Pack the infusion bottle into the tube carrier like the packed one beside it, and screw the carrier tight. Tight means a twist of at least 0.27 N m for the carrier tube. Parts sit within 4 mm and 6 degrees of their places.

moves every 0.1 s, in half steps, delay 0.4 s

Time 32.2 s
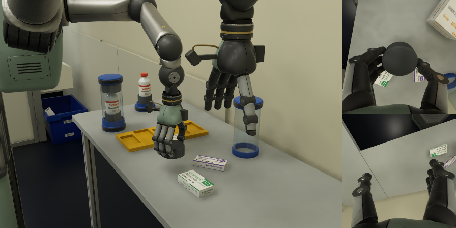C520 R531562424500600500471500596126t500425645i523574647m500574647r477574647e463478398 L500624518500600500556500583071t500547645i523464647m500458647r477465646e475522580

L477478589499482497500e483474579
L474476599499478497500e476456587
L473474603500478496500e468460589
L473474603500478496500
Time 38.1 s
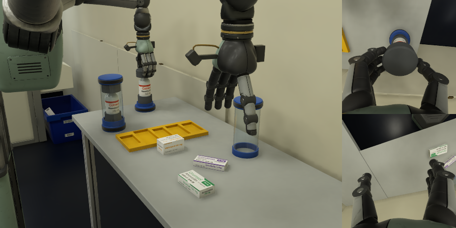C520 R531562425500600500471500596126t500425645i523574647m500574647r477574647e463478398 L468597668500600501450500587071t500547645i523464646m500458646r477465646e397511660

hold
hold
L497500501
L498498499
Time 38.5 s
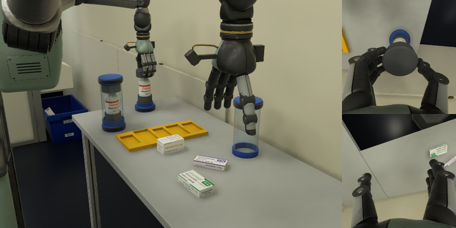C520 R531562425500600500471500596126t500425645i523574647m500574647r477574647e463478398 L468597668500600501450500587071t500547645i523464646m500458646r477465646e397511660

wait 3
Lt500483498i500508499m500511499r500507499
Lt500494500i500503500m500504500r500502500
Lt500501500i500499500m500499500r500499500
hold
Li500499500m500499500r500499500
Lt500501500i500499500m500499500r500499500
Lt500502500i500497500m500497500r500497500
Lt500506500i500490500m500494500r500491500
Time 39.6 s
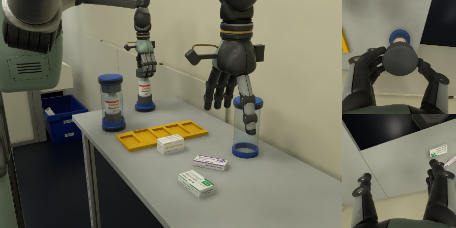C520 R531562425500600500471500596126t500425645i523574647m500574647r477574647e463478398 L468597668500600501450500587074t500549645i523463647m500457646r477464646e397511660

Lt500508500i500487500m500493500r500486500
Lt500505500
Lt500501500r500493500
Lt500498500
L498496499
L498484499500494500500t500502500i500496500m500496500r500496500
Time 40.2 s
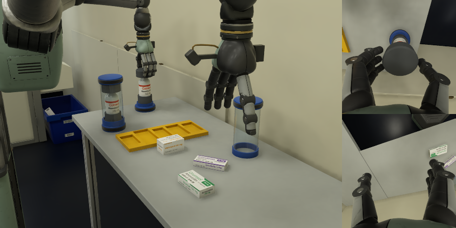C520 R531562425500600500471500596126t500425645i523574647m500574647r477574647e463478398 L468597668500600501450500587084t500554645i523455647m500452647r477456646e397511660

L501468498500486500500t500506500i500493500m500493500r500493500e509478496
L510452489500478500500t500510500i500490500m500490500r500490500e515464492
L522444478500472500500t500511500i500489500m500489500r500489500e526456489
L541454463500468500500t500511500i500488500m500489500r500488500e547456483
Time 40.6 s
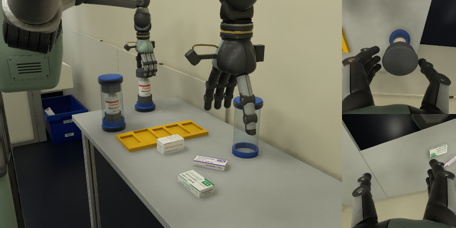C520 R531562425500600500471500596126t500425645i523574647m500574647r477574647e463478398 L468597668500600501450500587088t500554645i523449647m500449646r477449646e397511660

L561468450500466500500m500491500r500491500e565456477
L571482444499466502500t500506500m500495500e576466474
L576490438500466500500t500503500e580476471
L578494434498468499500
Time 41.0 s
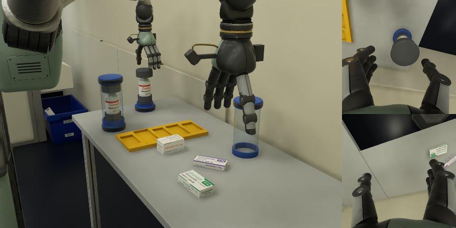C520 R531562425500600500471500596126t500425645i523574647m500574647r477574647e463478398 L472587665500600501435500576109t500564645i523438647m500438647r477438647e399505659

L576494433498468499500e581482460
L575494437500466500500e580478453
L576492438501466498500e582486449
L577494436501468498500
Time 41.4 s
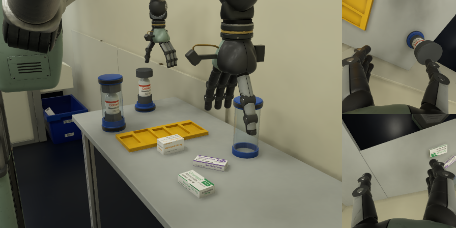C520 R531563425500600500471500596126t500425645i523574647m500574647r477574647e463478398 L488584653500600501418499557123t500571645i523431647m500431647r477430647e414497653

L575496437501468498500
L570496441498468499500e573500440
L565496448498472499500e566496437
L548496459501480498500e551500447
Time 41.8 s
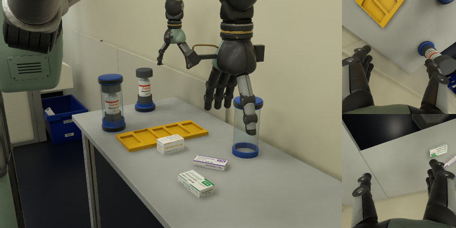C520 R531562425500600500471500596126t500425645i523574647m500574647r477574647e463478398 L505582639500600500406499535123t500571645i523431647m500431647r477430647e431493644

L532496472501486498500
L514496489
L501498498498498499500
hold
